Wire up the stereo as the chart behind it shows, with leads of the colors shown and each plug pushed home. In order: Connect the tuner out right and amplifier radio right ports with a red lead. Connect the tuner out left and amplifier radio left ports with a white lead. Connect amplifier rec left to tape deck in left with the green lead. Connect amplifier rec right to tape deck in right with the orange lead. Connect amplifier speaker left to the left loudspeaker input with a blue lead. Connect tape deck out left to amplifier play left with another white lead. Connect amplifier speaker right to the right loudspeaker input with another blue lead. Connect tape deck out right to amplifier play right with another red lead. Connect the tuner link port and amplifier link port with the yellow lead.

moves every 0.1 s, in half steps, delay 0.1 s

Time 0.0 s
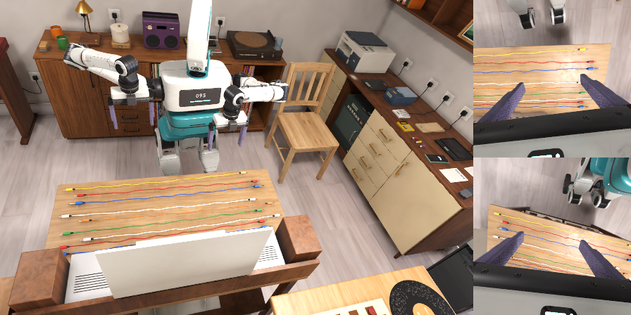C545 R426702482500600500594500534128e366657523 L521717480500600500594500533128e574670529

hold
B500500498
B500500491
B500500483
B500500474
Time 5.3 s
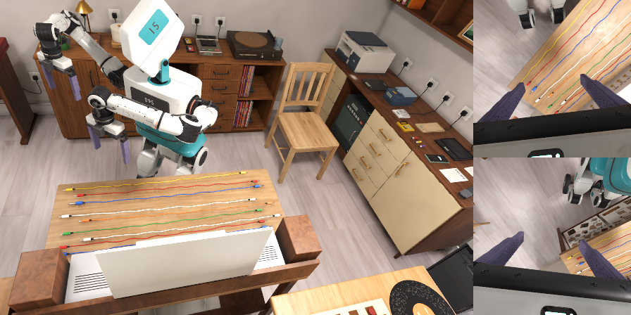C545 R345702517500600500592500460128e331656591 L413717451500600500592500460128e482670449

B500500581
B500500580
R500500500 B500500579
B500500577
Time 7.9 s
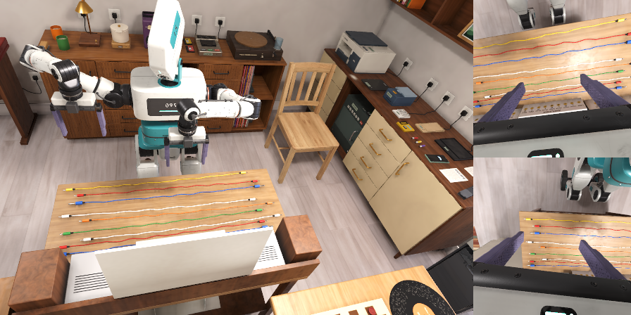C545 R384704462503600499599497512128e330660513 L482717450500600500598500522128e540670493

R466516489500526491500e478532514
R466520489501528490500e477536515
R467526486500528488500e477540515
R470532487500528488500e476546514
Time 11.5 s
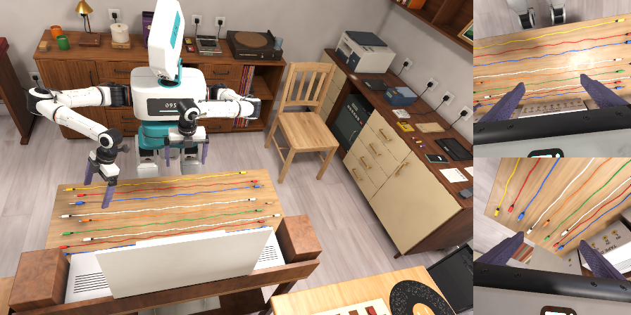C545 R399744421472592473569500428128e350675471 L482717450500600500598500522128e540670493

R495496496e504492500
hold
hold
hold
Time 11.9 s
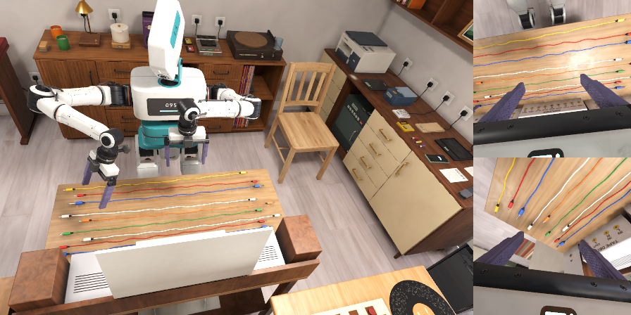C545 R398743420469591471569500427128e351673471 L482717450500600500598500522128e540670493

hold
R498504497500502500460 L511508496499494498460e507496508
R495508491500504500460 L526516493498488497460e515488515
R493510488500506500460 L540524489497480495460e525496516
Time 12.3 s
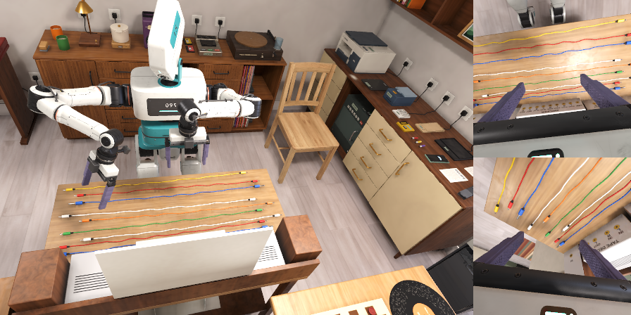C545 R397744419469591472568500427128e351674471 L484718449501600499597499525128e541669493

R491512484500508500500 L554530486496474493500e530506513
R491516480500510500500 L565538485495470491460e533512514
R491518475500510500460 L568540483495466491460e533512514
R488520475500510500460 L569542484495464491460e533512514
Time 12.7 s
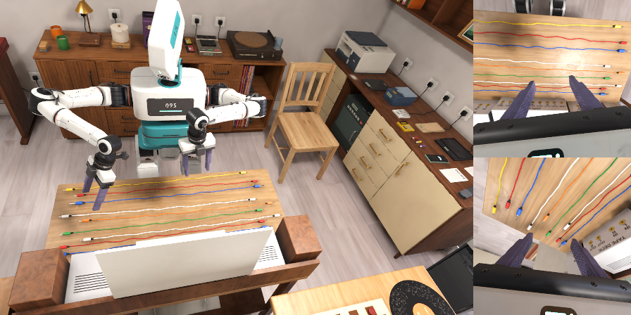C545 R395747415467591474563500422080e352675470 L496726446507600497590495544067e547670496

R486520471500512500460 L569544484494466490463
R484524468498514501471 L566544484492466490500
R485526465498516501500 L565542482492464490500
R483526466500516500500 L565538482494464490500
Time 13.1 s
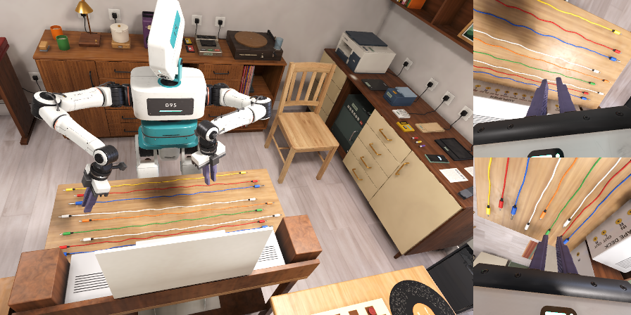C545 R392752409464591477555501416019e355677467 L511735443514599495574492567019e553673499

R482528464499516498500 L564538483494464490500
R482528464497516499500 L563540486495466491500
R481526462498516501500 L563540490495466491500e513510507
R482524464500516500500 L564538487494464490500
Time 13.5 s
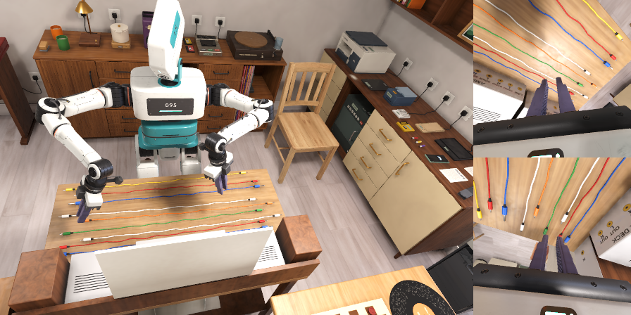C545 R388758401462591482544500410019e358681463 L525744440522597497553491584019e557677500

R482524464500516500500 L562536484492464490500
R482526464498516501500 L562536484494466490500
R482526467498516501500 L565536485494466490500
R480524468499514498500 L567538485494464490500
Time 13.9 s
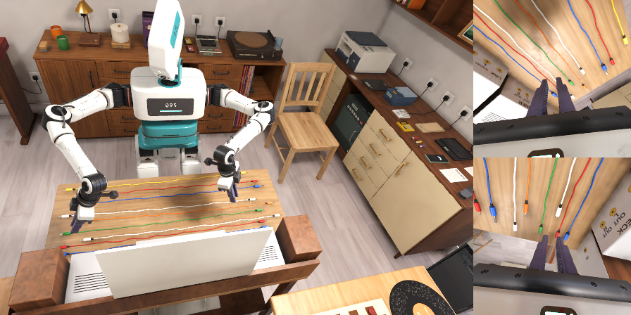C545 R384763393460591487532501405019e364685459 L539752436530595500528491596019e558680500

R479524470499512498500 L568540487492464490500
R479524475498508501500 L567540485492466490500
R478522480498506501500 L567540485494466490500
R478518485498504501500 L568544487494466490500
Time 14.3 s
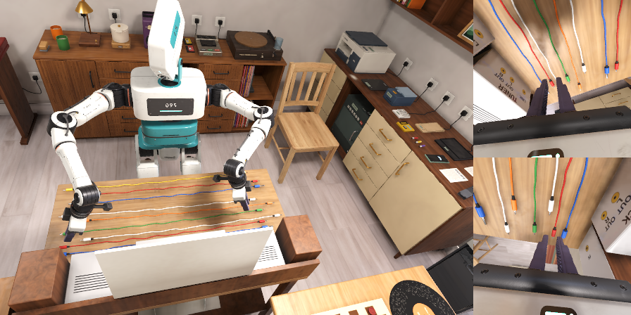C545 R379768387459591490524500403019e369690457 L553760433536593504501495600019e559685499

R479516487500504500500 L569544489494468490500
R482512492 L567540493494474494500
R485508494 L563536497495484496500
R487506498 L549528502498492497500
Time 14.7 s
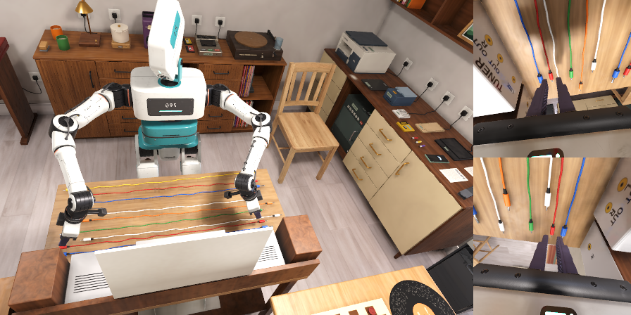C545 R375772385459591491522501402019e369693456 L568770431540591510479499598019e558692496

R492504498 L532518505
R495504498 L515508503
hold
L500500500
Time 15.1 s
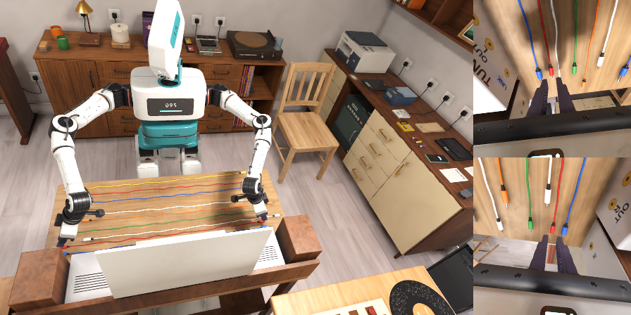C545 R373773385459591491521500402019e369694456 L574773432541591510477500597019e560695497

hold
R500502500 L500502500
R500514500 L499512498
R500528500 L498528497
R500540500500498500500 L498540497
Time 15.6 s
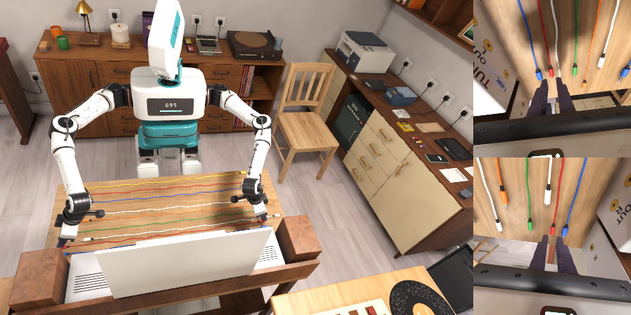C545 R373775385459591491522500402019e369694456 L574775432541591510477500597019e560696497

R501544502 L499542498e493518492
R501536502 L500538500e494514494
R500528500498498501500 L500528500e497508499
R499516498 L500516500
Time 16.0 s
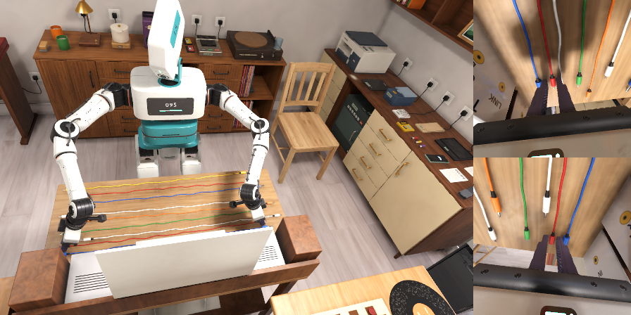C545 R373783385459591491522500403019e370698455 L574783432541591510477499597020e558700495

R498506501500500500500
hold
R500504500502500499481 L500508500498502501480
hold
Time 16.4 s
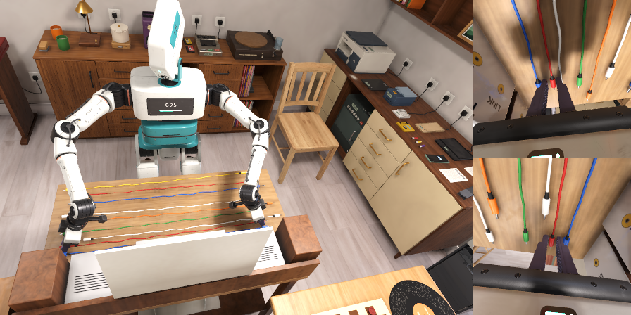C545 R374784385459591490523500403019e370699455 L574784432541591510477499597020e558700495

R500504500500500500500
hold
hold
hold
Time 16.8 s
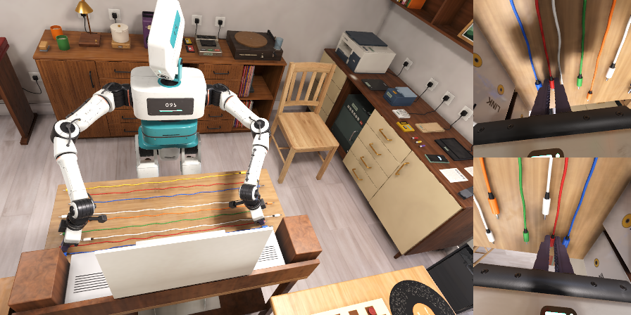C545 R374784385459591490523500403010e369699455 L574784432541591509478500597010e558700496

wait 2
R502486499 L499490498
R509466500 L494470497
R520444503500498500500 L486444496500502500500
R534432508500494500500 L478432494500506500500
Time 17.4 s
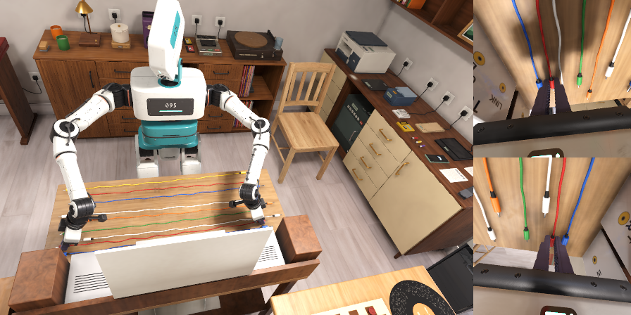C545 R374781385459591490523500403010e369697456 L573781431541591509478500597010e559699496

R561440514500484500500 L475442491500518500500
R586456519499474498500e511460503 L473458488502530499500
R600476520499468498500 L476476486502534499500
R603492520501464497500 L479492487500536500500e508482510
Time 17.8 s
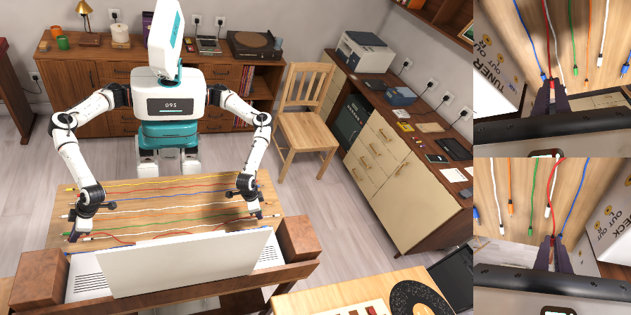C545 R387768387461591484535499406010e370689457 L568769429542591504491500600010e559692497

R603502520501464497500 L479500487500536500500e510484513
R599502521500464496500 L479500487500536500500e511494512
R598500519498462497500 L480498488500536500500e514498513
R597500517498462497500 L480498488501536502500e515498515
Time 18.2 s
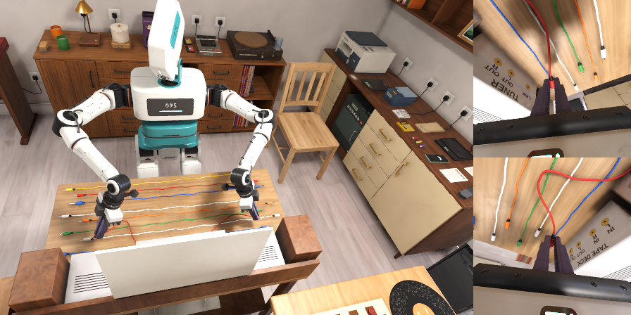C545 R409767392468591474558498419010e375686456 L563768426542590492518500598010e561690500

R597500522499462498500 L477500488501536502500e512496514
R596502524501464497500 L478502489500536500500e511496512
R596500520500464496500 L480500488500536500500
R597498517498462497500 L480496488500536500500
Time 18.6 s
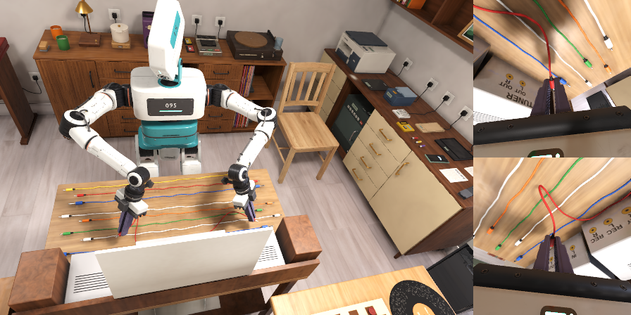C545 R431767396478591466579496439010e382685455 L559768424538591482544500590010e564689502

R597498517498462497500 L479498487498536501500
R596498520499462498500 L477498488498536501500
R596498520498462497500 L477498488500536500500
R597500522498464497500 L475500489500536500500
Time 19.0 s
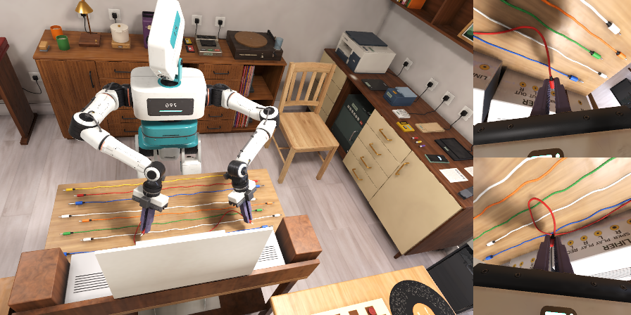C545 R452767400490591461593494463010e390685454 L554767421532590471567500574010e567689505

R600498520498464497500 L474500490500536500500e507498508
R602496519498462497500 L476500490500536500500e507498508
R605498520498462497500 L476498490500536500500e507500508
R606500521498464497500 L476500490500536500500e507502508
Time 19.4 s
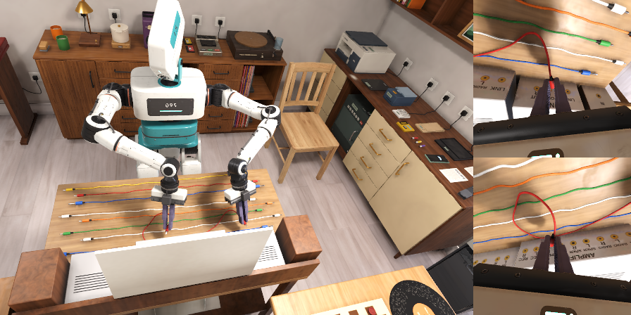C545 R474766405503591459599492491010e401687454 L549767418523590464585500553010e569689507

R599502521499466498500 L478502489500534500500
R588504515498470497500 L483506489500530500500
R566518504498478497500 L489520484500522500500
R545530495499486498500 L495532478500514500500
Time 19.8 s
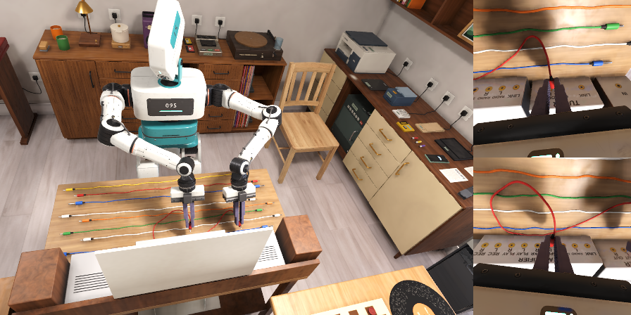C545 R495767409515591460598491516010e413691456 L544768416513590459595499530010e570690508

R527532487 L497534479500508500500
R516528487499498498500 L500528484
R505516493 L500516491
hold
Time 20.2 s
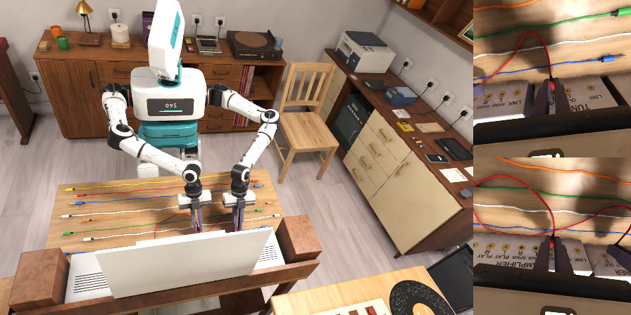C545 R502773407518590461597490522010e419697457 L543774412510591459597499523010e568694505

R500500500
hold
hold
R499502498 L503498496
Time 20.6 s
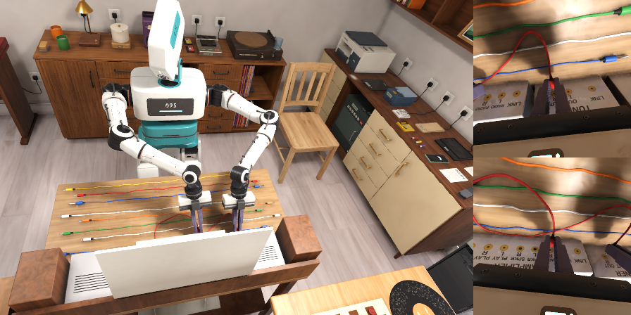C545 R503774407519590461597490523010e420697457 L543775412510590459597499523010e568695505

R500502496 L503498494
R501502493 L502500492
R502502492 L501500490
R504502491 L501500490
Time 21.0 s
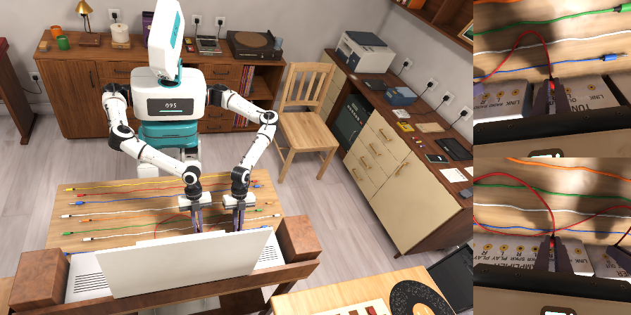C545 R502774406519590461597490522010e420698457 L544775410510590459597499523010e567695504

R503500489 L501500490
R503500489 L503500489
R503500485 L504498486
R504500482 L505500484
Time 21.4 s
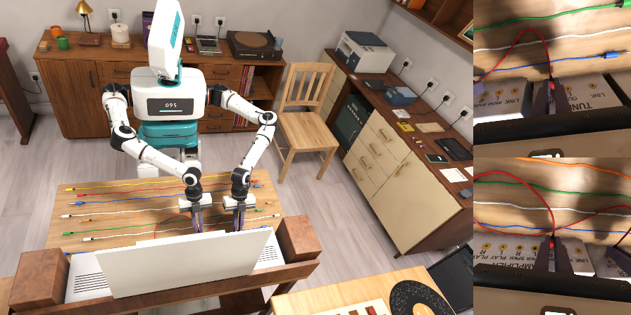C545 R503775405518591462597490522010e421699458 L544774409510591459597499523010e566695503

R503500477 L505502481
R506498474 L505502484
R506498469 L506504483
R501504497500500500500 L501504497500500500500
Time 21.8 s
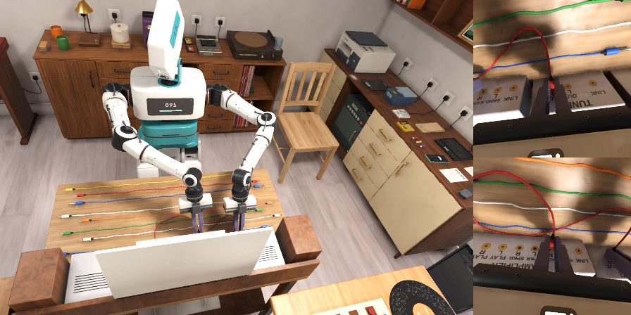C545 R503775405518591464597490522010e423699458 L544774407510591459597499523010e565696502

R500502496495500498500
hold
hold
hold
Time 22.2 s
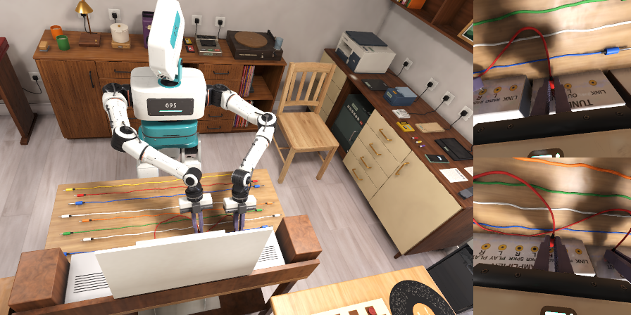C545 R503775405518591462597490523010e422699458 L544774407510591459597499523010e565696502

hold
R501498493 L501504497498500501500
R501496493496500497500 L503504494
L504502491
L504502486
